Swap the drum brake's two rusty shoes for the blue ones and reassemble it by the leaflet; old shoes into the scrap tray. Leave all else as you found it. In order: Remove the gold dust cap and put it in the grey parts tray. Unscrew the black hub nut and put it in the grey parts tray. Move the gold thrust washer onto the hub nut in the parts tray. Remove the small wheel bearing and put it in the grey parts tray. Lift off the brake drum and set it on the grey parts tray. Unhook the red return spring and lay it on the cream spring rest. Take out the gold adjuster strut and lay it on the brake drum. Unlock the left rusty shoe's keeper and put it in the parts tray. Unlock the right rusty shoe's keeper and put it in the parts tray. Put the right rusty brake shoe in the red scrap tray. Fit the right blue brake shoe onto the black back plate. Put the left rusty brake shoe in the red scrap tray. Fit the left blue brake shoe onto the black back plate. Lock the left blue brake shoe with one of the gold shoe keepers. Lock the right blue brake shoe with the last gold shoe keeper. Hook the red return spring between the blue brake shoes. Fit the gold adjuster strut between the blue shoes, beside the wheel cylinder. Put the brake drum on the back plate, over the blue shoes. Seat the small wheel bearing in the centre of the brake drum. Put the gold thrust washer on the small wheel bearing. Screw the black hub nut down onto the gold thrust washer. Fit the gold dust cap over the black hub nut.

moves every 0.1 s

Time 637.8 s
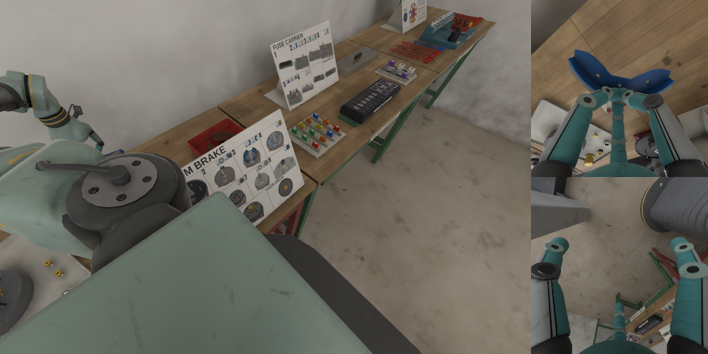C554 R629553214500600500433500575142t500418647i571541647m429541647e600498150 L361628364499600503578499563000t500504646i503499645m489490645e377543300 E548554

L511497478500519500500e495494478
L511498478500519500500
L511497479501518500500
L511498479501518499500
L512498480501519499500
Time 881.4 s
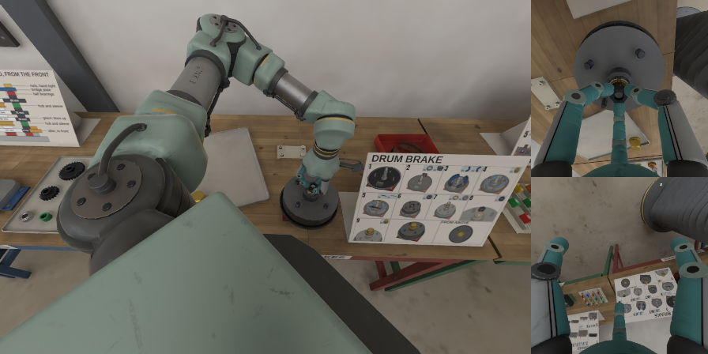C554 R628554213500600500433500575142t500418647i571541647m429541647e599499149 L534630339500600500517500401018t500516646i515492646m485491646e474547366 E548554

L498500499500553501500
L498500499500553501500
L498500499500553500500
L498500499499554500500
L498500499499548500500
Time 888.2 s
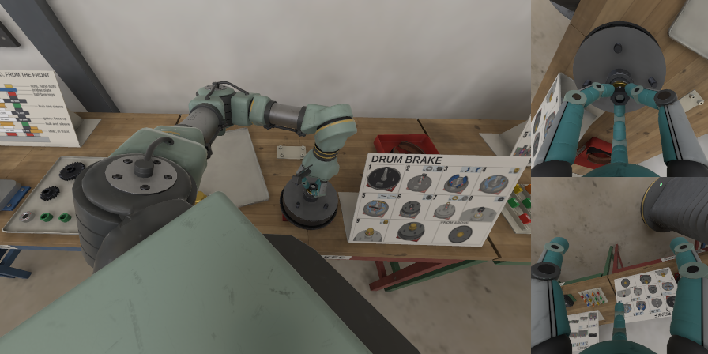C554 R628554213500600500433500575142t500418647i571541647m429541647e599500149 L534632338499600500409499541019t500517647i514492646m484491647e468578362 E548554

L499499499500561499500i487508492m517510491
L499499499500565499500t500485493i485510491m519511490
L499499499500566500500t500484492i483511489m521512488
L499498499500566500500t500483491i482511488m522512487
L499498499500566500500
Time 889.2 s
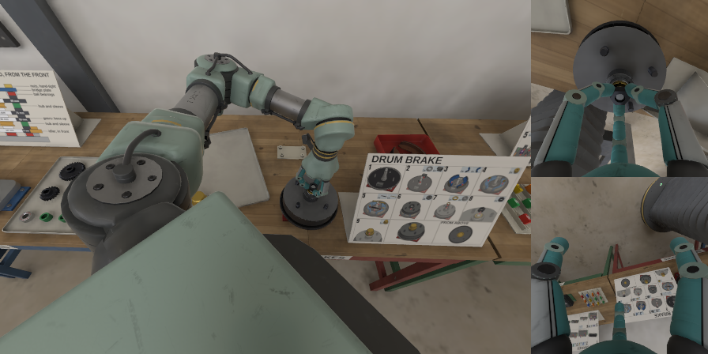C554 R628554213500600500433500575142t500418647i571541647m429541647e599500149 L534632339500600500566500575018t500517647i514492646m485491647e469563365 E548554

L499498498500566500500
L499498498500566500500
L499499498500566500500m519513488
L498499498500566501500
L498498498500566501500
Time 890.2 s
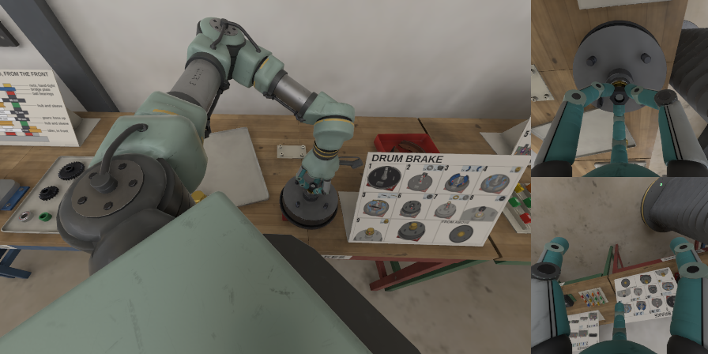C554 R628553213500600500433500575142t500418647i571541647m429541647e598499149 L533631339500600500540500408018t500517646i515492646m485490647e473547366 E548554

L498499498500566500500
L498499498500566500500
L498499499500566500500t500484492i480511488m519515487
L498499499500559500500
L498499499500539501500
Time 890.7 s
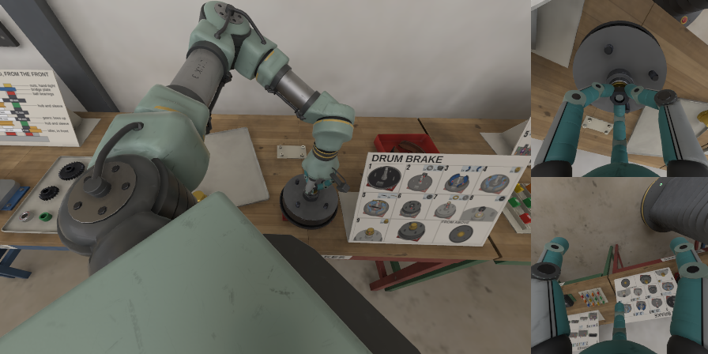C554 R628554213500600500433500575142t500418647i571541647m429541647e598499149 L534632339500600500437500422018t500517646i514491646m484491647e476541366 E548554

hold
L498499499500505500500t500486493i484511490m518512489
Lt500484492i482512488m520513487
hold
Lt500489495i487508493m514509492
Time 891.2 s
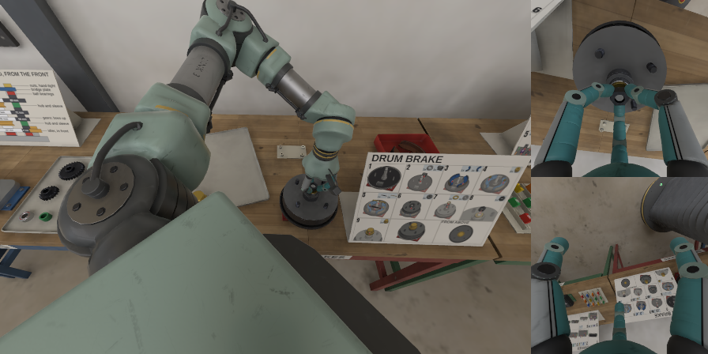C554 R628554213500600500433500575142t500418647i571541647m429541647e598499149 L534632338500600500425500434018t500517646i514491646m484491647e477540366 E548554

L498498499t500498499i497502499m503502499
Lt500501500i501499500m499500500
Lt500503500i502499500m498499500
Lt500504500i503499500m497499500
Lt500505500i504498500m496498500
Lt500505500i505498500m496498499
L499499500500500500500m498499499
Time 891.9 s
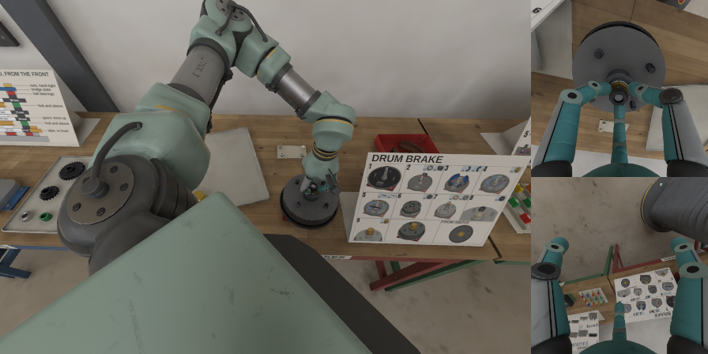C554 R628554213500600500433500575142t500418647i571541647m429541647e599499149 L533632338500600500425500433029t500522646i518489646m480488647e477540366 E548554

hold
hold
hold
hold
L498499500500494500500
L498499500500473500500
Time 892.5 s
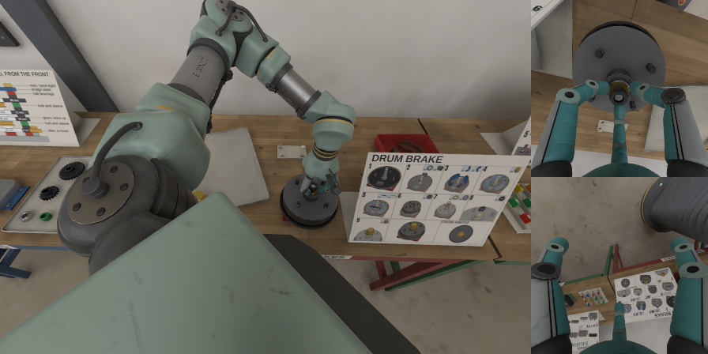C554 R628554213500600500433500575142t500418647i571541647m429541647e599499149 L533632339500600500428500430033t500525646i521487646m479487646e477540366 E548554

L498499500500452500500
L499499500500439500500
L499499500500435500500
L499499500500435500500
L499499500500434500500
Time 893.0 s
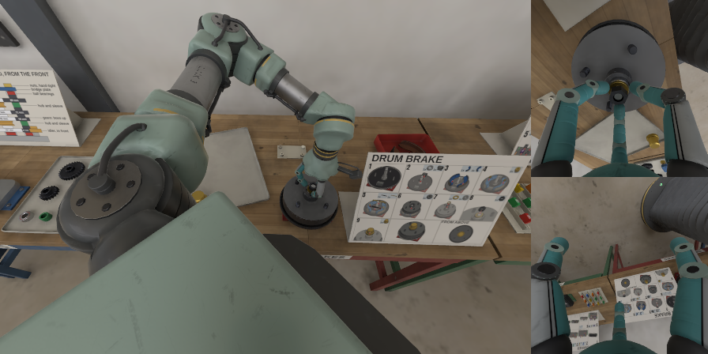C554 R628554213500600500433500575142t500418647i571541647m429541647e599499149 L533632339500600500512500401033t500525646i521487646m479487646e474546366 E548554

L499499500501434500500
L499499499501434500500
L499499499501434499500
L499498499500434499500
L499498499500434499500e498513499
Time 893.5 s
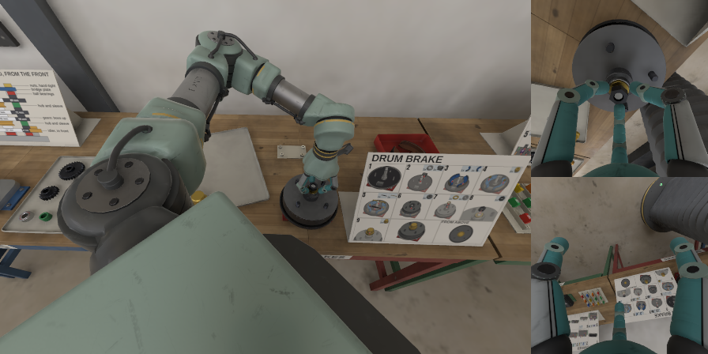C554 R628554213500600500433500575142t500418647i571541647m429541647e599499149 L533631339500600500590500457033t500525646i521487646m479487646e472553367 E548554

L499498500500434500500
L499499499500434500500
L499499500500434500500
L498499499500434500500
L499499499500435500500
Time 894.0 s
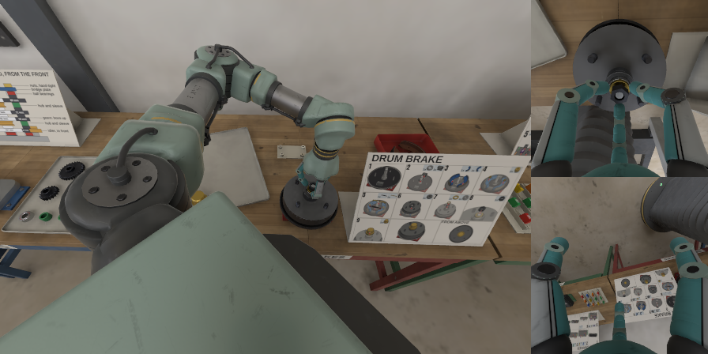C554 R628554213500600500433500575142t500418647i571541647m429541647e599499149 L533631338500600500584500554033t500525646i521487646m479487646e470560366 E548554

L499499499500435500500
L499499500500434500500
L499499500500434500500
L499499500500434500500
L499499499500434500500
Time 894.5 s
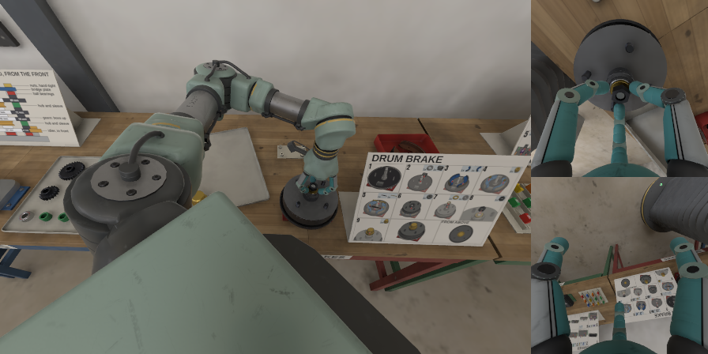C554 R628554213500600500433500575142t500418647i571541647m429541647e599499149 L534631339500600500500500600033t500525646i521487646m479487646e468567365 E548554

L499499499501434500500
L499499499500434500500
L499499499500434500500
L498499500500434500500
L498499500500441500500
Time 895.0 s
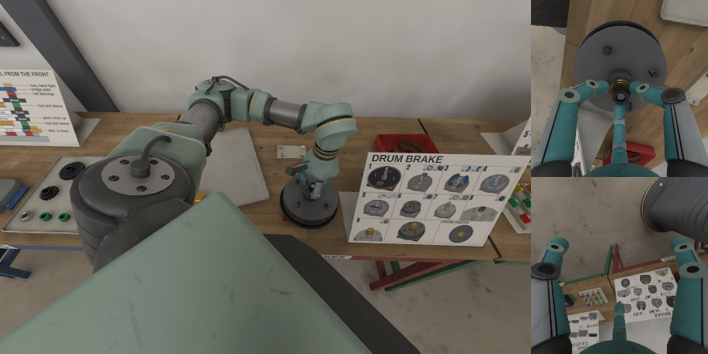C554 R628554214500600500433500575142t500418647i571541647m429541647e599499149 L534631338500600500421500561033t500525646i521487646m479487646e468576363 E548554

L499499500500461500500
hold
hold
hold
Lt500499500i499501500m501500500
Lt500495500i496503500m503502500
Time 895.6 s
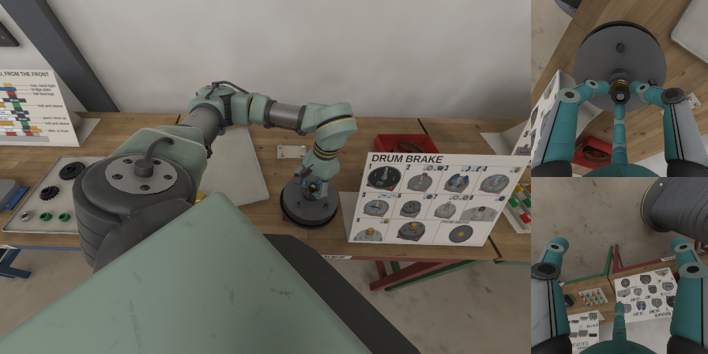C554 R628554214500600500433500575142t500418647i571541647m429541647e599499149 L534631338500600500405500531032t500524646i521488646m479488646e468578362 E548554

hold
Lt500496500i496502500m503502500
Lt500496500i496502500m504502500
Lt500498500i496502500m504502500
Lt500501500i496502500m504502500
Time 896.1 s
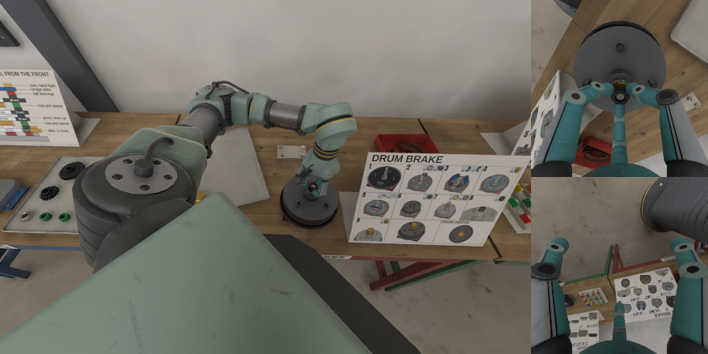C554 R628554214500600500433500575142t500418647i571541647m429541647e599499149 L534631338500600500405500532022t500520647i515491647m483490647e468578362 E548554

Li496503500m499500500
Lt500494498i495503497m505503497
Lt500488495i487507492m513508493
L498499500t500487494i486508491m515509492
Lt500488495
hold
Lm514508493
hold
hold
L498498500
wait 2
L499498500500522500500
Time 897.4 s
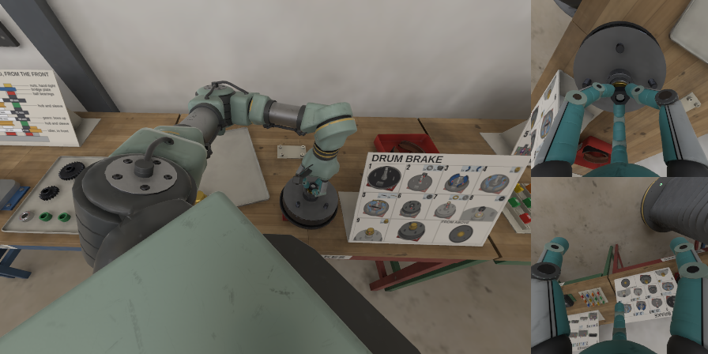C554 R628554213500600500433500575142t500418647i571541647m429541647e599499149 L533631338500600500405500532019t500517646i513492646m484490646e467578362 E548554

L498498500500544500500
L498498500500561500500
L498498500500565500500
L499498500500566500500t500488494i485509491m517509491
L499498499500566500500t500486493i483510490m519510490
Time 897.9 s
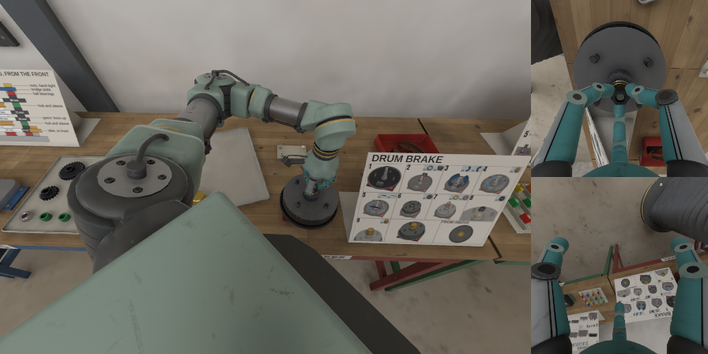C554 R628554213500600500433500575142t500418647i571541647m429541647e599499149 L533631339500600500458500591019t500518646i513492646m484490646e468572364 E548554

L499498499500566500500t500484492i482511488m521511488
L499498499500566500500m520511488
L500498499499566500500
L500498499499566500500e505480503
L500498498500566500500
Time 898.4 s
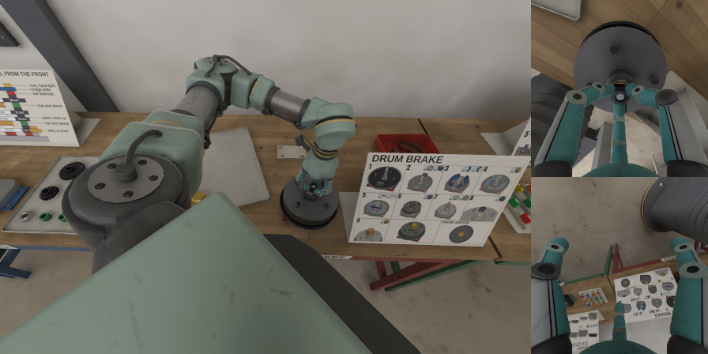C554 R628554213500600500433500575142t500418647i571541647m429541647e599499149 L533632339500600500554500584018t500518646i514492646m485490646e469564365 E548554

L500498498500566500500
L499498497500566500500
L499498497500566500500
L499498497500566500500
L499498497499566500500
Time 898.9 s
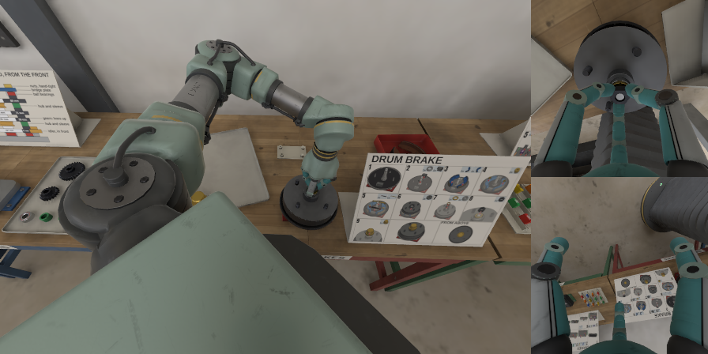C554 R628554213500600500433500575142t500418647i571541647m429541647e599500148 L533632339500600501600500499018t500517646i514492646m485490646e471557366 E548554

L498498497499566500500
L498498497499566500500
L498498497500566500500
L498498497500566500500
L498498497500566500500i480510488m518512489
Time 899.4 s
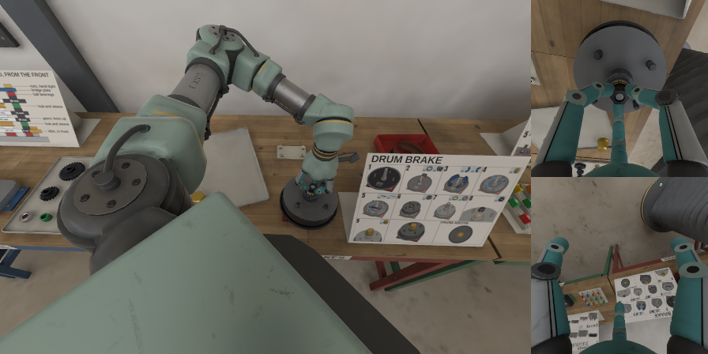C554 R628554213500600500433500575142t500418647i571541647m429541647e599500148 L533632339500600500553500415018t500517646i515492646m486490646e472550366 E548554

L497498498500566501500
L497498498500567501500
L497498498500566501500
L498498498500566500500e509482498
L498498499500562500500
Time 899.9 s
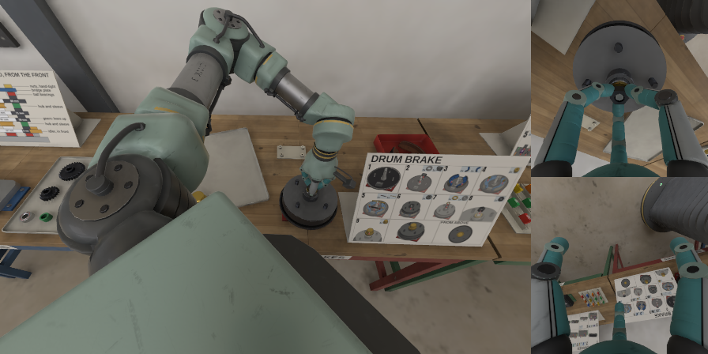C554 R628554213500600500433500575142t500418647i571541647m429541647e598500149 L533632338500600500456500410018t500517646i514491646m485489646e475543366 E548554

L498498499500544500500
hold
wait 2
L498498499500500500500
hold
Lt501489495i484508492m514510492
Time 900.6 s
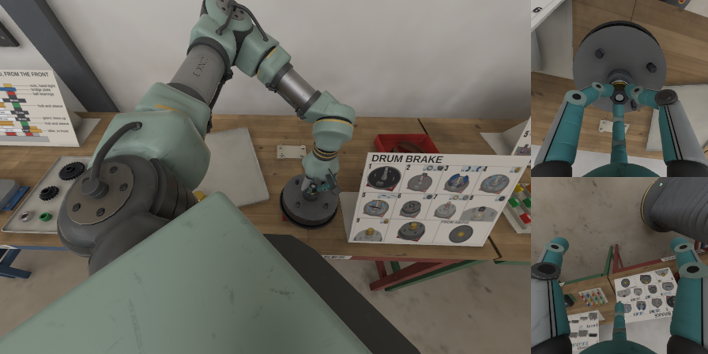C554 R628554213500600500433500575142t500418647i571541647m429541647e598499149 L533632338500600500425500434019t500517646i514491646m485489646e477540365 E548554

Lt500496499i494503498m505504498
Lt500501500i501500500m499500500
Lt500502500i502499500m499499500
Lt500503499i503499499m498499499
Lt500504499i503499499m497499499
Lt500505501i505498500m495499500
Lt500504501
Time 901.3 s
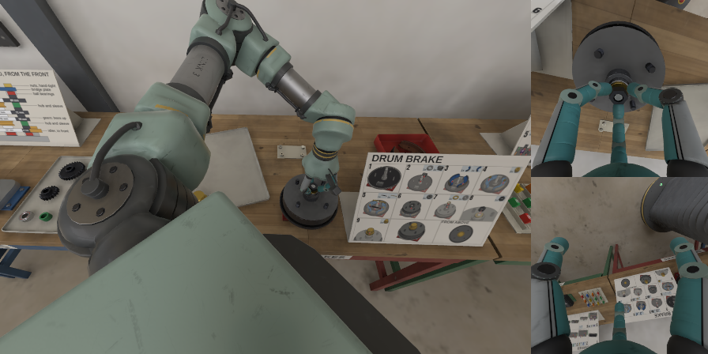C554 R628554213500600500433500575142t500418647i571541647m429541647e599499149 L533631338500600500425500433028t500522646i519489646m481487646e477540366 E548554

Lt500503501m498500501
hold
L499499500500496500500
L499499500500478500500
L498499500500456500500
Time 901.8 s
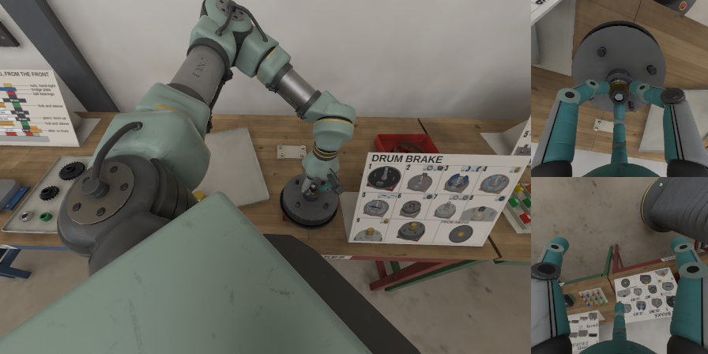C554 R628554213500600500433500575142t500418647i571541647m429541647e599499149 L534631339500600500436500423034t500525647i521488647m479487647e477540366 E548554

L498499500500441500500
L498499500500436500500
L499499500500435500500
L499499499500434500500
L499499499500434500500
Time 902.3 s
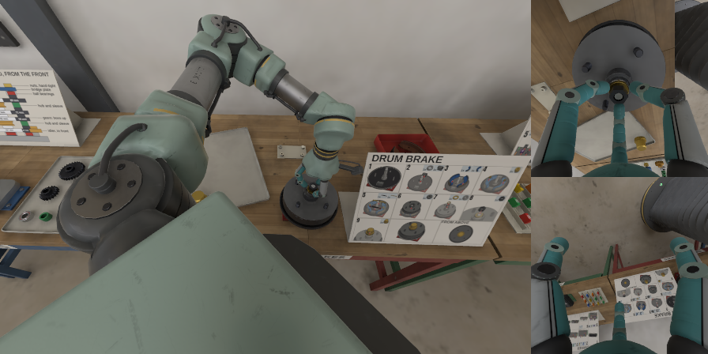C554 R628554213500600500433500575142t500418647i571541647m429541647e599499149 L533631339500600500528500404034t500525647i521488647m479487647e474547366 E548554

L498498499500434500500
L498498500501434500500
L498498499501434500500
L499499500501434500500
L499499500500434499500
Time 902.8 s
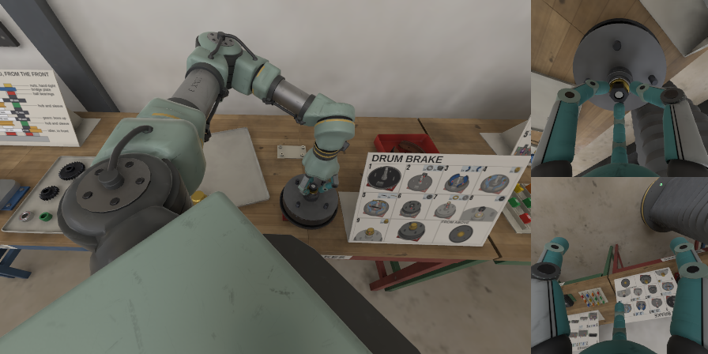C554 R628554213500600500433500575142t500418647i571541647m429541647e599499149 L533631339499600500596501472034t500525647i521488647m479487647e472554367 E548554

L499499500500434499500
L499499499500434500500
L499499499500434500500e498513499
L499499500500434500500
L499499500500434500500
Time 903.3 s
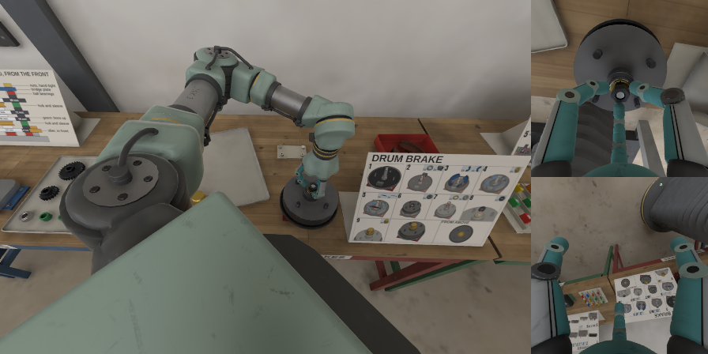C554 R628554213500600500433500575142t500418647i571541647m429541647e599499149 L533631339500600500575500566034t500525647i521488647m479487647e469560366 E548554

L499499500500434500500
L499499499500434500500
L499499499501434500500
L499499499501435500500
L499499499500435500500
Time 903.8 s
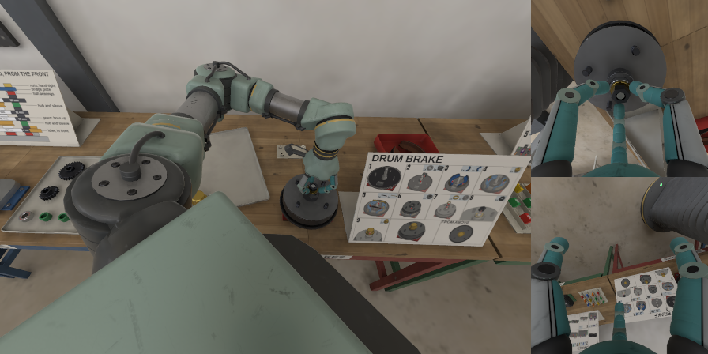C554 R628554213500600500433500575142t500418647i571541647m429541647e599499149 L533631338500600500484500599034t500525647i521488647m479487647e468568365 E548554

L499499500500434500500
L499499500500434500500
L499499500500434500500
L499499500500438500500
L499499500500456500500
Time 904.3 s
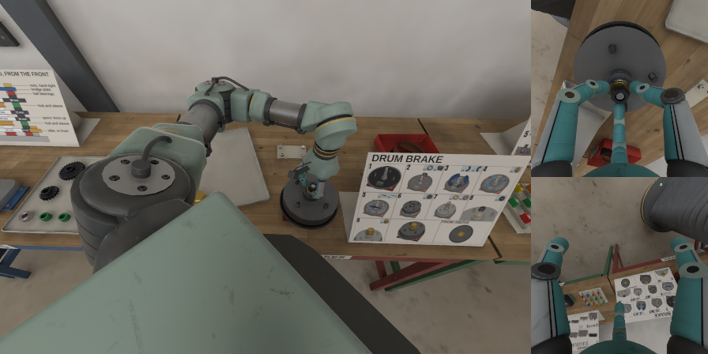C554 R628554214500600500433500575142t500418647i571541647m429541647e599499149 L533631339500600500409500542034t500525647i521488647m479487647e468576363 E548554

hold
hold
hold
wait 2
Lt500495500i496502500m504503500
Lm505503500
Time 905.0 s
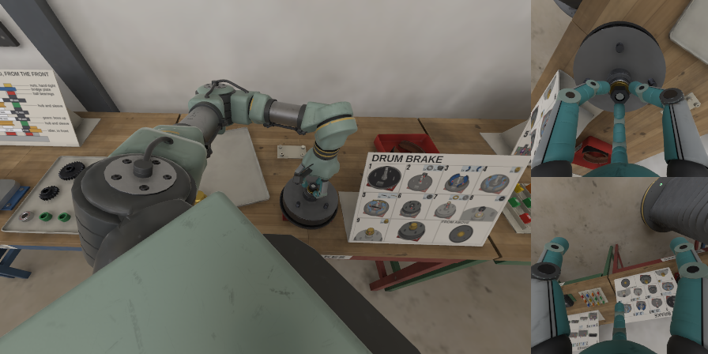C554 R628554214500600500433500575142t500418647i571541647m429541647e599499149 L534631339500600500405500531029t500522647i520488647m480488647e468578362 E548554

Lt500494500i496503500m505503500
Lt500494500i496503500m505503500
Lt500494500i496503500m503502500
Lt500500499i495502500m501501499
Lt500497498i498501499m504503498
Lt500491496i491505495m512507494
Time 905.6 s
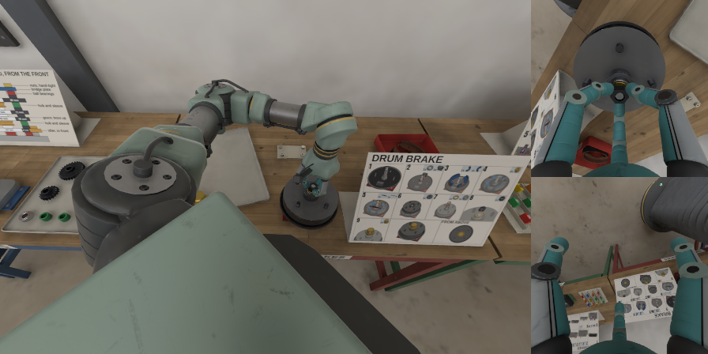C554 R628554214500600500433500575142t500418647i571541647m429541647e599499149 L534631339500600500405500532021t500518647i515491647m483490647e468578362 E548554

Lt500485494i485509491m519511490
Li486508492m517510491
hold
Lt500487494
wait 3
L499499498
hold
hold
L499499499500522500500t500485493i484510490m519512489
L499499499500544500500t500483492i482511489m521513488
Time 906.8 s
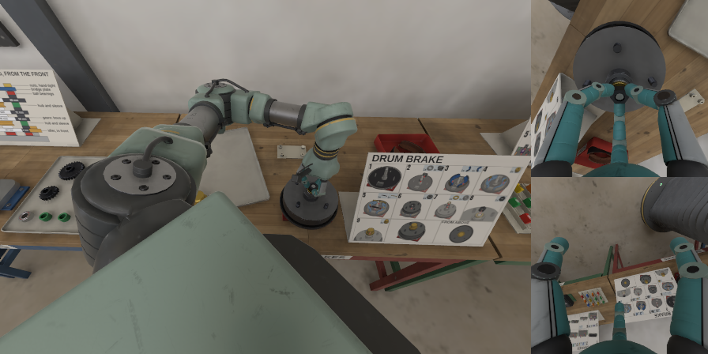C554 R628554213500600500433500575142t500418647i571541647m429541647e599499149 L534631338500600500410500544018t500517647i514492646m484491647e468577362 E548554

L499499499500561500500t500482491i481512488m522513486
L500499499500565500500
L500499499500566500500
L500498498500566500500
L499498498499567500500
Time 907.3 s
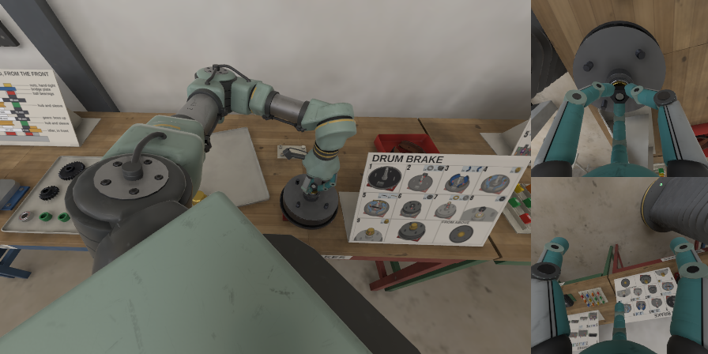C554 R628554213500600500433500575142t500418647i571541647m429541647e599499149 L534631339500600501486499599018t500517647i514492646m485491647e469569364 E548554

L499498498499567500500
L499499498499566500500
L499499498500566500500
L499498497500566500500
L499498497500567500500e507480502
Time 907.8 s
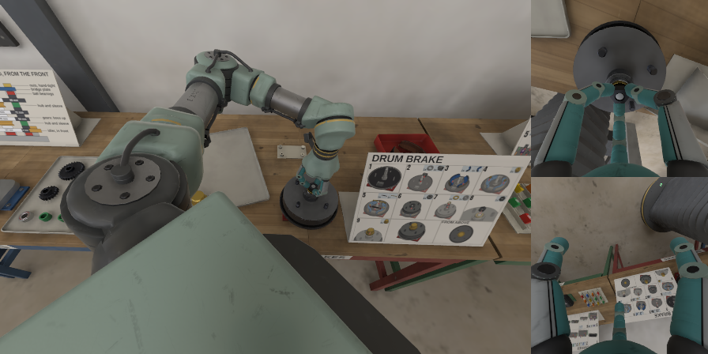C554 R628554213500600500433500575142t500418647i571541647m429541647e599499149 L533631339500600500570500572018t500517647i515492646m485491647e469562366 E548554

L499498497500566500500m520513487
L499498497499566500500
L499498497499566500500
L499499497500567501500
L498498497500567500500
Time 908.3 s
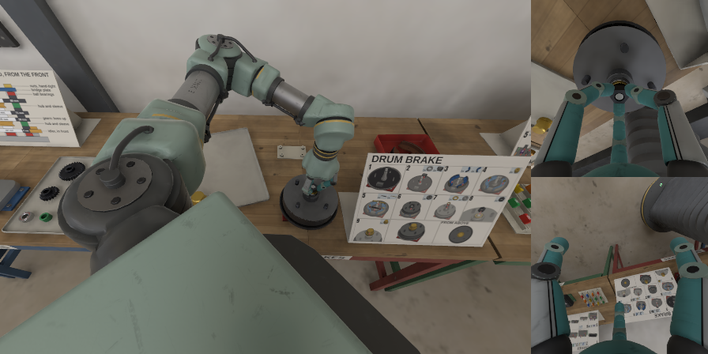C554 R628554213500600500433500575142t500418647i571541647m429541647e599500148 L534632339500600500595500469018t500517647i515492646m485491647e471555366 E548554

L498498497500566500500
L498499497499566500500
L498499497500566501500
L498499498500566501500
L498498498500566500500
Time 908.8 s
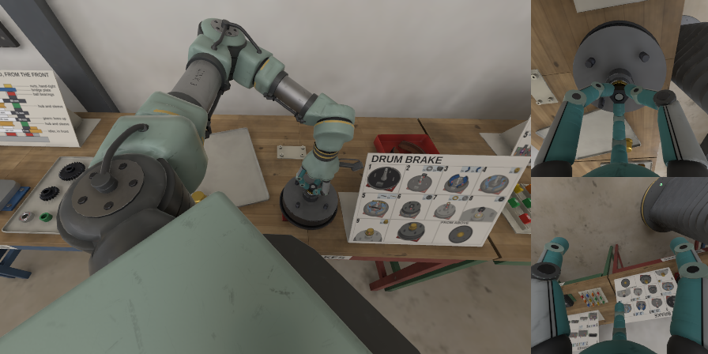C554 R628554213500600500433500575142t500418647i571541647m429541647e599500148 L534632338500600500525500403018t500516647i515492646m485490647e474548366 E548554

L498498498500566500500
L498498498500566500500
L498498499500566501500i480512487m520515487
L499498499500563501500
L499498499500544500500
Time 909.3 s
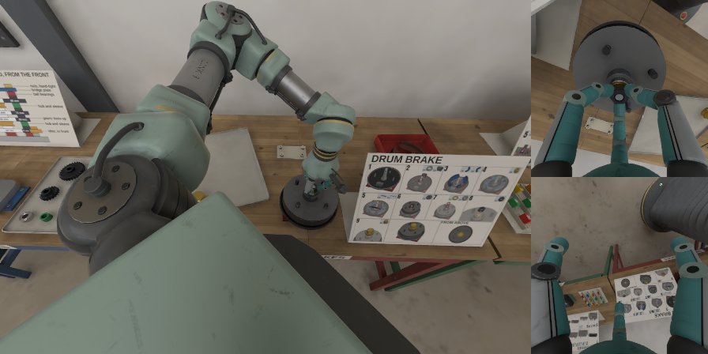C554 R628554213500600500433500575142t500418647i571541647m429541647e599500149 L534632338500600500433500425018t500516647i514491646m484491647e476542366 E548554

L499498499500523500500
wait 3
Lt500487494i486510491m516511491
Lt500496498i495503497m506504497
Lt500501500i501500500m499500500
Lt500502500i502499500m498499500
Lt500503500i503499500m498499500
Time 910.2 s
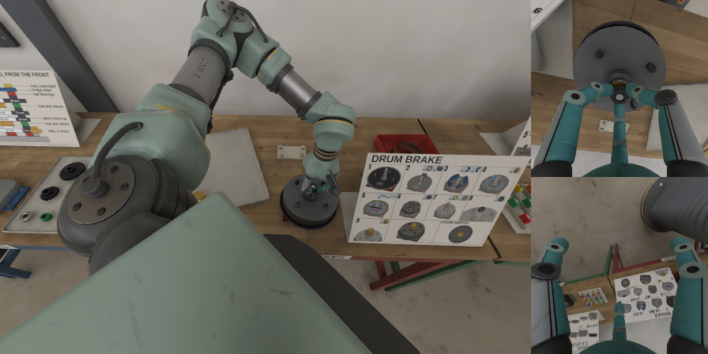C554 R628554213500600500433500575142t500418647i571541647m429541647e599500149 L534632338500600500425500434022t500518647i516490646m482490648e477541366 E548554

Lt500504500i503498500m497498500
Lt500506499i505497500m496497499
Li504498500m497498499
hold
Lt500501500
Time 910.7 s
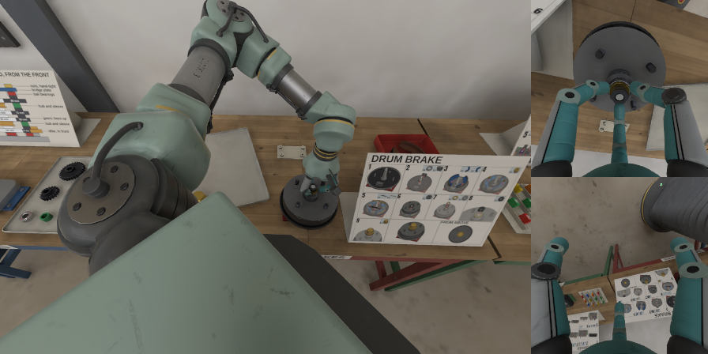C554 R628554213500600500433500575142t500418647i571541647m429541647e599500149 L534632338500600500425500434034t500525646i521488646m478487647e477541366 E548554

Li501500500
hold
L499498499500496500500
L499498499500477500500m501500500
L499499500500456500500e498507501
L498500500500441500500
L499499500500436499500
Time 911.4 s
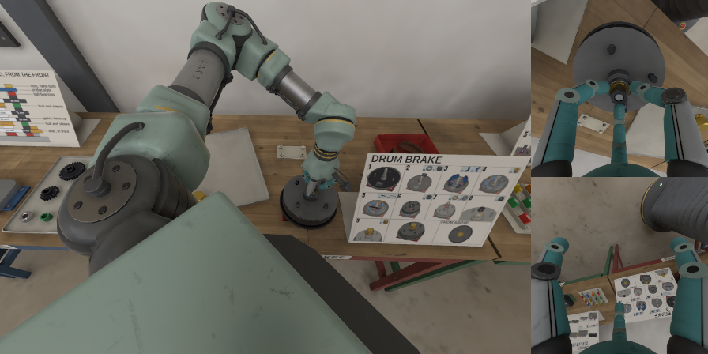C554 R628554213500600500433500575142t500418647i571541647m429541647e599499149 L534632338499600500459500409034t500525646i521488646m479487647e476543366 E548554

L498499500500434499500
L498499499500434500500
L498499499500434500500
L499499499500434500500
L499499500501434500500
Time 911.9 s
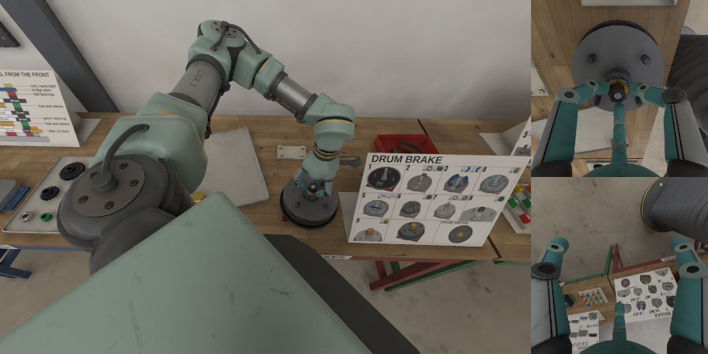C554 R628554213500600500433500575142t500418647i571541647m429541647e599499149 L534632338500600500555500417034t500525646i521488646m479487647e473550366 E548554

L499499500500434500500
L499499500500434500500
L499499500500434500500
L499499500501434500500
L499499500501434500500
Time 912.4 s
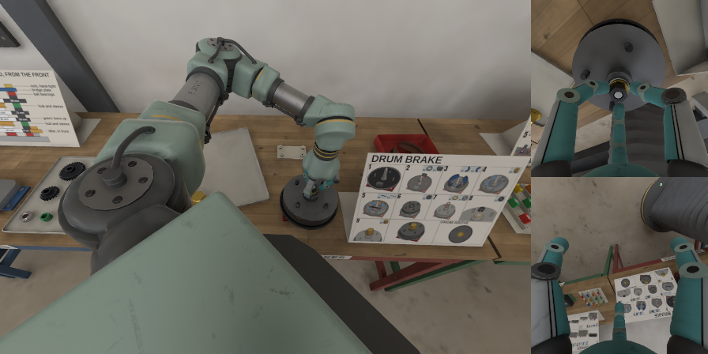C554 R628554213500600500433500575142t500418647i571541647m429541647e599500149 L534632338500600500600500502034t500525646i521488646m479487647e471557366 E548554

L498499499500434500500
L498499499500435500500e498513499
L499499499500435500500
L499499500501434500500
L499499499500434500500
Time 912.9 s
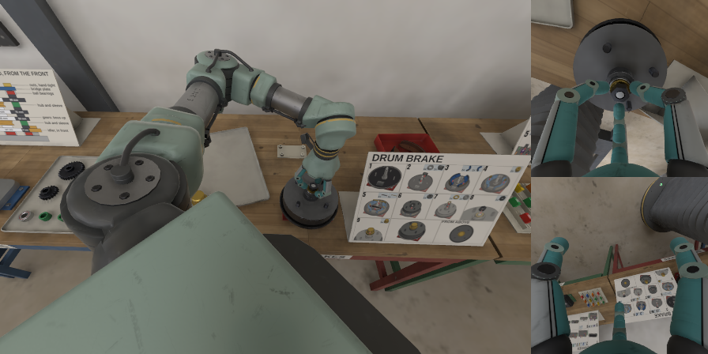C554 R628553213500600500433500575142t500418647i571541647m429541647e599499149 L534631338500600500552500585034t500525646i521488646m479487647e470563366 E548554

L499499500500434500500
L499499499500434500500
L499499500501434500500
L499499500501434500500
L499499500500434500500
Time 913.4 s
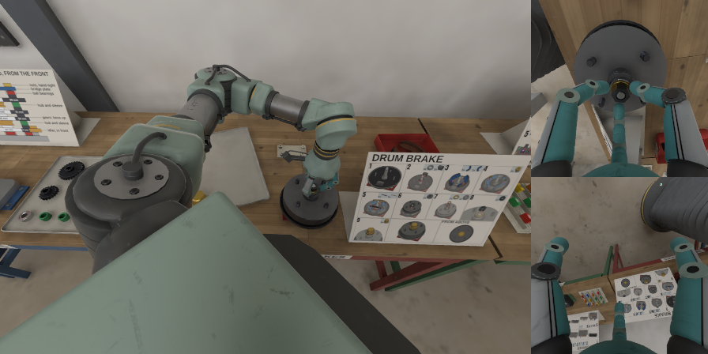C554 R628553214500600500433500575142t500418647i571541647m429541647e599499149 L534631338500600500455500589034t500525646i521488646m479487647e468570364 E548554

L499499500500434500500
L498499500500438500500
L498499500500457500500
L498499500500478500500
hold
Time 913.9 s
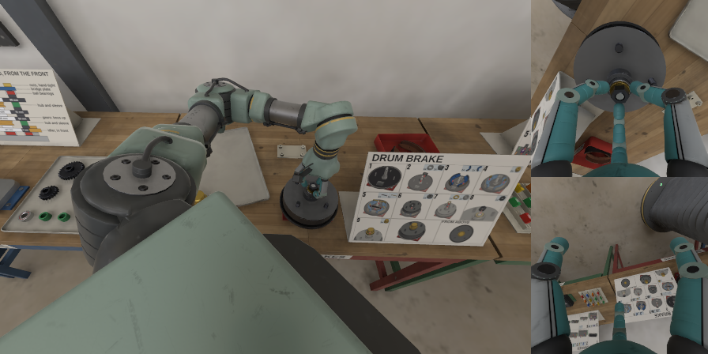C554 R628553214500600500433500575142t500418647i571541647m429541647e599499149 L533631339500600500405500532034t500525646i521488646m479487647e468577362 E548554

L499499499
hold
Lt500497500i497502500m503503500
Lt500496500i496502500m504503500
Lt500496500i496502500m504503500
Lt500496500i496502500m504502500
